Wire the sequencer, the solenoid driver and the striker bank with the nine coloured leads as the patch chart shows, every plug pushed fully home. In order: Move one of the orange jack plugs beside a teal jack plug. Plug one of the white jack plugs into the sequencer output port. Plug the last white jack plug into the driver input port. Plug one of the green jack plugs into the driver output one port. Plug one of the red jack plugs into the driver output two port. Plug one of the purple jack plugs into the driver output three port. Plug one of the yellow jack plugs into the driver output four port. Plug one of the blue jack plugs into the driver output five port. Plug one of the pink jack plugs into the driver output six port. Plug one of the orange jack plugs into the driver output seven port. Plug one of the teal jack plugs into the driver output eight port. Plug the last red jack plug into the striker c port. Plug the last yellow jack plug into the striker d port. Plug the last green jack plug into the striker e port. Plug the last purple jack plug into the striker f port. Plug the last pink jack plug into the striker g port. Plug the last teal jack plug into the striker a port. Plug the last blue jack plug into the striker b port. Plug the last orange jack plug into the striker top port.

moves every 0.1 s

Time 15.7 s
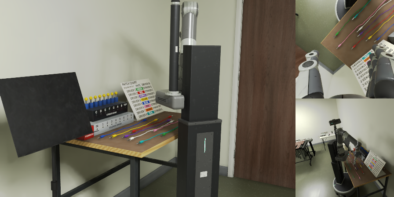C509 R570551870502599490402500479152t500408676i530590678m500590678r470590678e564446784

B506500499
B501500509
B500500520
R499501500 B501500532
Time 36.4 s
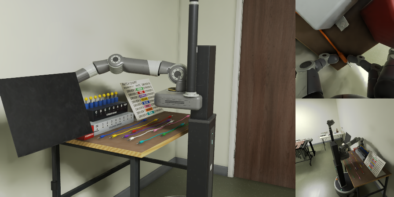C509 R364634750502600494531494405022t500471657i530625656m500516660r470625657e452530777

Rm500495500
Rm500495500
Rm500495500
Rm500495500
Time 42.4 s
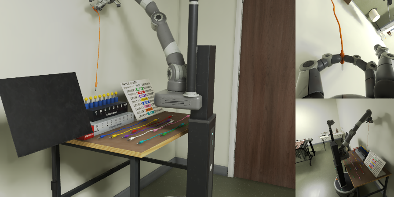C509 R411442831433566467517470406005t500478657i530595676m500507660r470595676e517463813

hold
Rt500517489m500475483
hold
hold
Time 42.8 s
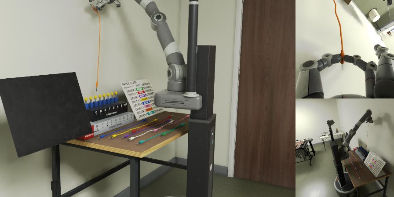C509 R411442831433566467517470406005t500478657i530595676m500506660r470595676e517463813

hold
hold
hold
hold
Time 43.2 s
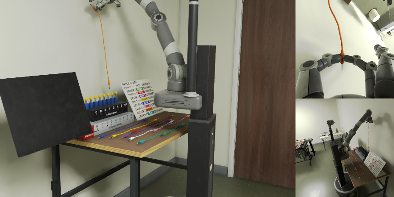C509 R411442831433566467517470406005t500478657i530595676m500506660r470595676e517463813

hold
B498500500
B491500500
B481500500
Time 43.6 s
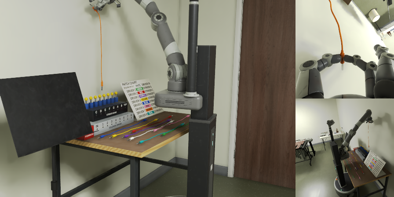C509 R412442831433567467517470406005t500478657i530595676m500506660r470595676e519463812

B471500500
B462500500
B454500500
B447500500
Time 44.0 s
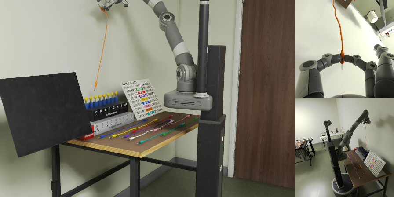C509 R427442824433567467517470406005t500478657i530595676m500506660r470595676e534463806

B441500499
B437500499
B434500500
B433500500
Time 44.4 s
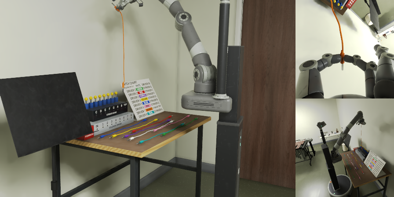C509 R453442815433566467517470406005t500478657i530595676m500506660r470595676e559463796

B433500500
B435500500
R499500500 B438500500
Rt500518488m500476484 B443500500
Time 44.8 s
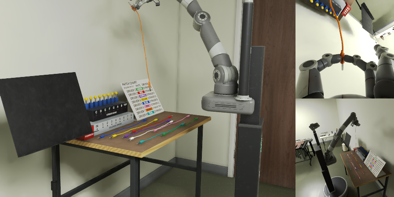C509 R480442804433566467517470406005t500478657i530595676m500506660r470595676e586463786

B449500500
B457500500
B465500500
B474500500
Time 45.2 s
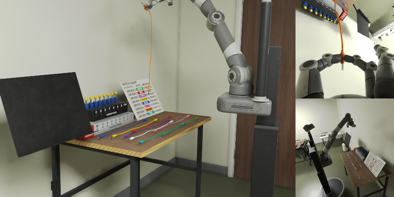C509 R498442797433566467517470406005t500478657i530595676m500506660r470595676e604463779

B484500500
hold
hold
hold
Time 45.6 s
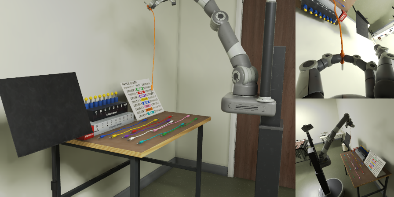C509 R502442795433566467517470406005t500478657i530595676m500506660r470595676e608463777

hold
hold
hold
hold
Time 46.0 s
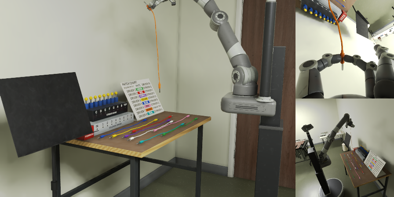C509 R502442795433566467517470406005t500478657i530595676m500506660r470595676e608463777

R500500500
hold
hold
hold
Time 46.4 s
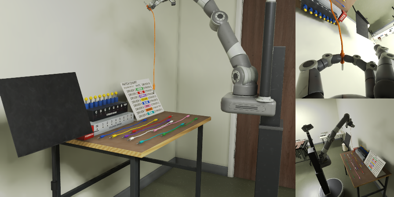C509 R501442795433566467517470406005t500478657i530595676m500506660r470595676e608463777

hold
hold
hold
hold
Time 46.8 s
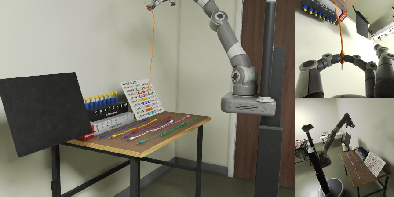C509 R502442795433566467517470406005t500478657i530595676m500506660r470595676e608463777

hold
hold
hold
hold
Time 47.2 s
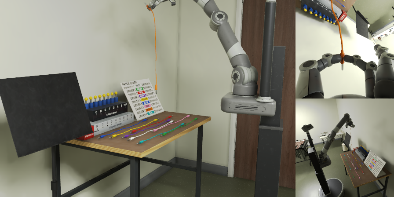C509 R502442795433566467517470406005t500478657i530595676m500506660r470595676e608463777

hold
hold
hold
hold
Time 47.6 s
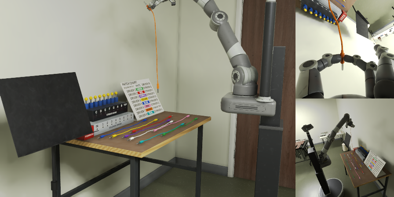C509 R502442795433566467517470406005t500478657i530595676m500506660r470595676e608463777

hold
hold
hold
hold
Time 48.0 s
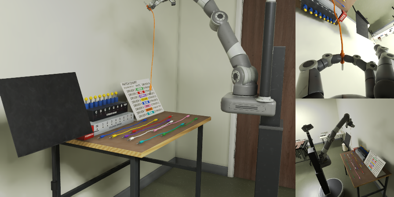C509 R502442795433566467517470406005t500478657i530595676m500506660r470595676e608463777

hold
hold
hold
hold
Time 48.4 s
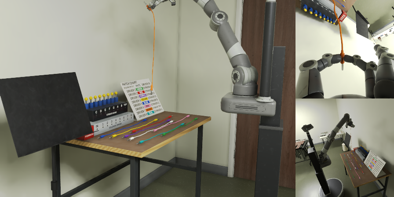C509 R502442795433566467517470406005t500478657i530595676m500506660r470595676e608463777

hold
hold
Rt500518487m500477485
hold
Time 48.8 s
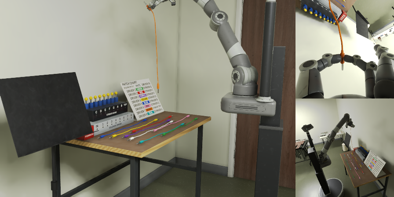C509 R502442795433566467517470406005t500479657i530595676m500506660r470595676e608463777

hold
hold
hold
hold
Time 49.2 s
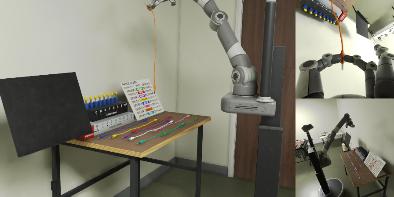C509 R502442795433566467517470406005t500479657i530595676m500507660r470595676e608463777

hold
hold
hold
hold
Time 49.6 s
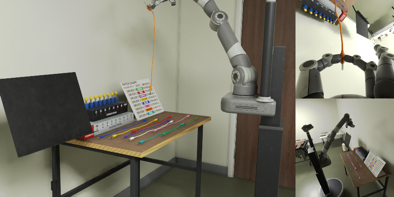C509 R502442795433566467517470406005t500479657i530595676m500507660r470595676e608463777

hold
hold
hold
hold
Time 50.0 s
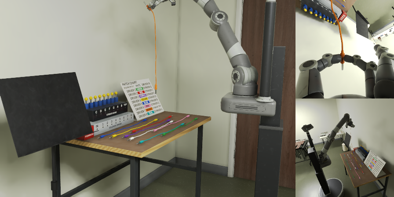C509 R502442795433566467517470406005t500479657i530595676m500507660r470595676e608463777

hold
hold
hold
hold
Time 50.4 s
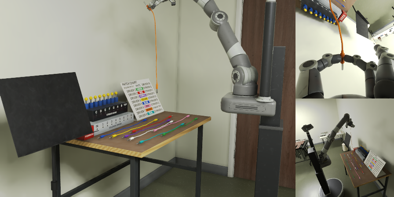C509 R502442795433566467517470406005t500479657i530595676m500507660r470595676e608463777

hold
hold
hold
hold
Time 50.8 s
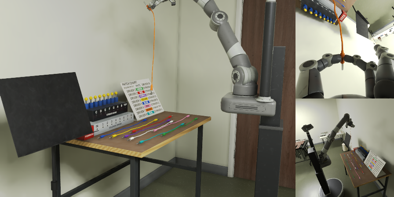C509 R502442795433566467517470406005t500479657i530595676m500507660r470595676e608463777

hold
hold
hold
hold
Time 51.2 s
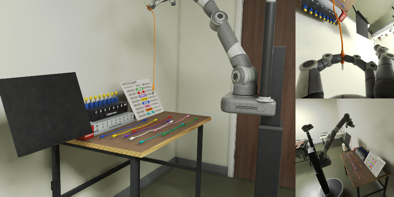C509 R502442795433566467517470406005t500479657i530595676m500507660r470595676e608463777

hold
hold
hold
hold
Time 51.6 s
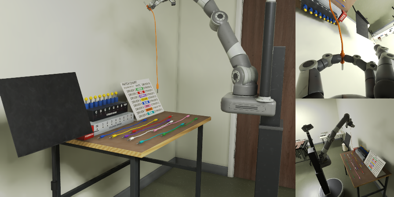C509 R502442795433566467517470406005t500479657i530595676m500507660r470595676e608463777

hold
hold
hold
hold
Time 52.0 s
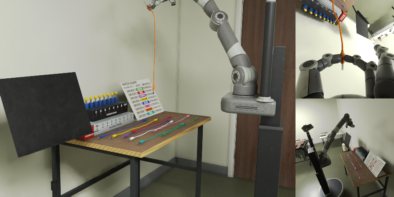C509 R502442795433566467517470406005t500479657i530595676m500507660r470595676e608463777

hold
hold
hold
hold
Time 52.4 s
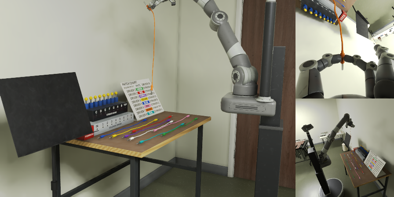C509 R502442795433566467517470406005t500479657i530595676m500507660r470595676e608463777

hold
hold
hold
hold
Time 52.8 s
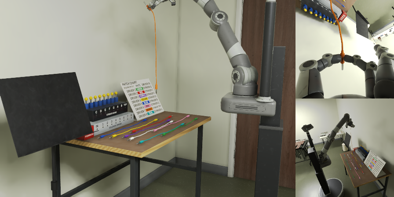C509 R502442795433566467517470406005t500479657i530595676m500507660r470595676e608463777

R501505501501500499500
R503511501501501498500
R509518503503502495500
R515523506506503492500
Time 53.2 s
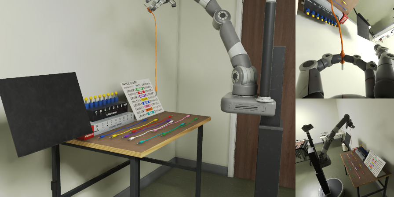C509 R503447796435570469515472405005t500479657i530595676m500507660r470595676e613461777

R520528510507504489500
R525532512507505486500
R529533514507505486500
R531534515506505486500
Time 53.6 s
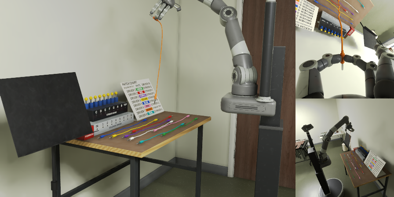C509 R514461802447583482504481402005t500479657i530595676m500507660r470595676e622456772

R532534515506505486500
R531535515506505486500
R530535513505506486500
R528536512504506485500
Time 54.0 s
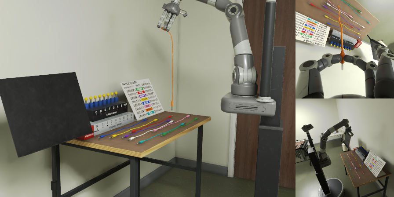C509 R528476809464593493492489401004t500479657i530595676m500507660r470595676e629452765

R526538512504507484500
R523541511504507484500e501498495
R517544506504506486500e500499498
R509545501503505489500
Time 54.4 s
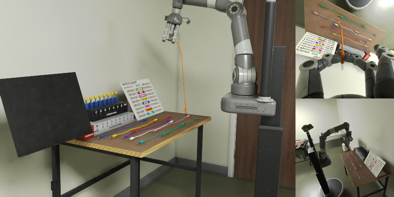C509 R538495813485599501481498402004t500479657i530595676m500507660r470595676e630451762

R495543487501500493500
R483541472499495497500
R477538464499491499500
R476536462499488500500
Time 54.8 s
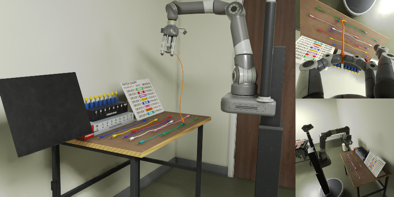C509 R533514803492600500486499401004t500479657i530595676m500507660r470595676e628451761

R475535461498487500500
R475534461498488499500
R475534461498489499500e486508516
R475533460498489500500
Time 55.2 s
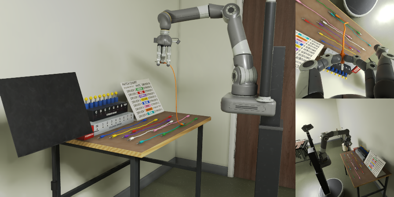C509 R522529786494600496504496400004t500479657i530595676m500507660r470595676e622453766

R476533461498489500500
R476534460498489500500
R475534460498489500500
R476534461498489499500
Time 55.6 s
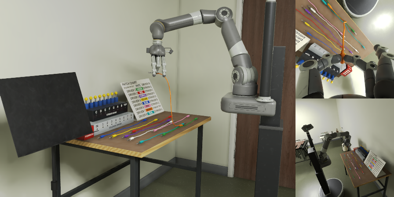C509 R512545769497600493521494402004t500479657i530595676m500507660r470595676e612459772

R476534461498490499500
R476535461499490500500
R477535461499490500500m500477486
R478535461499490500500e463524504
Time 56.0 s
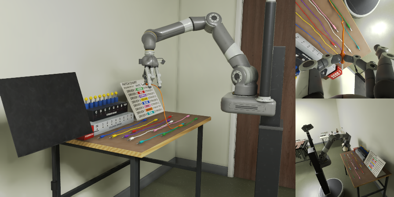C509 R502560751500600491536491407004t500479657i530595676m500507660r470595676e596467775

R477536461499490500500
R477537462498489499500
R478537462498489499500
R479538463499489499500
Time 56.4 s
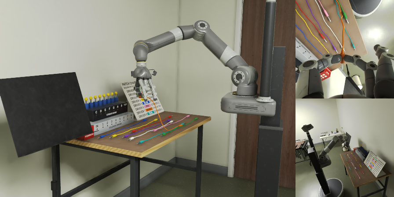C509 R492577734505599489550488414004t500479657i530595676m500506661r470595676e578479773

R480539464499489500500
R481539464499489500500
R481540464499489499500
R481542465500490499500
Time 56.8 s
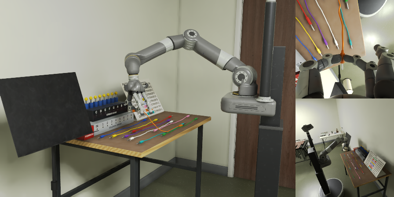C509 R484594718509599489564486424004t500479657i530595676m500506661r470595676e562493765

R482544467500492500500e471537479
R484545469500495501500e474538480
R486546472499498501500
R487546474
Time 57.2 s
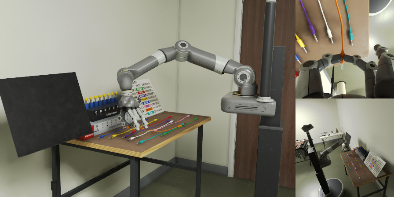C509 R477615704511599490570484430004t500479657i530595676m500506661r470595676e550510755

R490542480500500501500
R493537486
R495529493
R497521498t500514490m500482490
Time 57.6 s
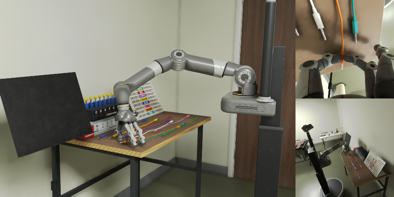C509 R474631697512599490570485430004t500479657i530595676m500506661r470595676e545522748

R499510500t500505497m500493497
Rt500499500m500501500
Rt500498500m500502500
Rt500497500m500503500
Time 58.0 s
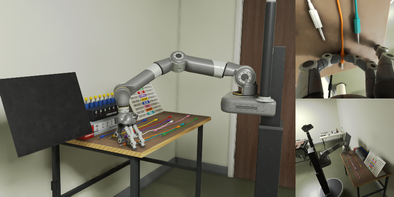C509 R474633696511599490570485430006t500478657i530595676m500508661r470595676e544524748

Rt500495500m500504500
Rt500490501i500514492m500517499r500514492
Rt500492501i500520489r500519489
R500500501t500493503i500522486m500510500r500520488
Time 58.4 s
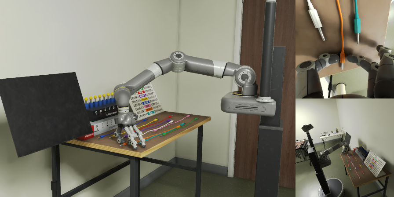C509 R474634696511599490570485430026t500471657i530606671m500520660r470605671e544524748

Ri500517488r500517488
Ri500511492m500499500r500512491
hold
Ri500503498r500504497
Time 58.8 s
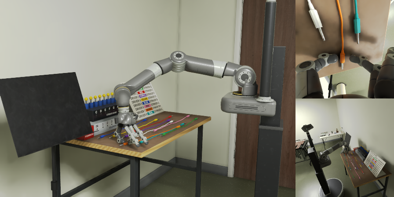C509 R474633696510599490570485430030t500469658i530624658m500523660r470623658e545524748

hold
Rt500498501
Rr500501499
Rr500502498
hold
Rt500499502
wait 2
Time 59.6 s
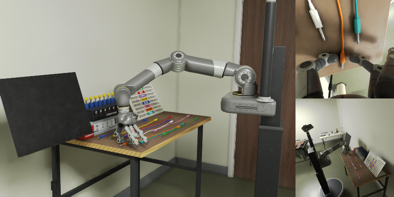C509 R473633697510599490570486430030t500470658i530624657m500523660r470623659e545523748

R502496502
R506489504500499500500
R517480513501496501500t500501500
R528474522502492501500t500504499e517466529
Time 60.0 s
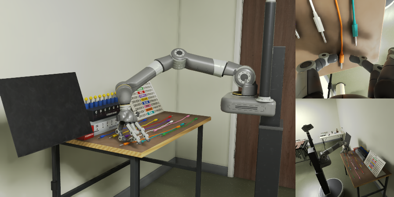C509 R477629699510599491572487432031t500469659i530624657m500523660r470623659e547517752

R537475531502489502500t500506499
R539481535502487503500
R536489533502487502500
R530494528501490501500t500502499
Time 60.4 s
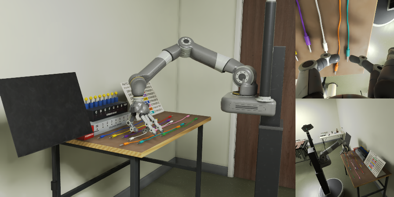C509 R493620713506600496584493446025t500474658i530624657m500523660r470623659e558501766

R518499518501495500500
R507502508
R501502501500499499500
hold
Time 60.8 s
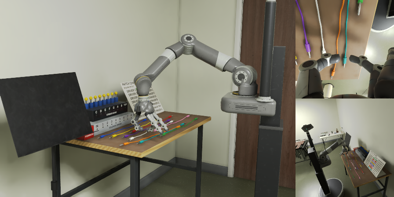C509 R498621718506600496587493450024t500475658i530624657m500523660r470623659e561498770

hold
hold
hold
hold
